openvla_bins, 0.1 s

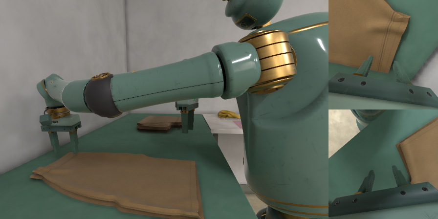R 89 70 685, 1 99 13, -46 12 -88, 50. L -335 136 623, 4 97 26, -99 0 12, 57. Base. Camera 259, -1 -99 -12

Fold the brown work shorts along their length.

128 128 128 128 128 128 116 125 131 124 128 128 128 140 128 128 128
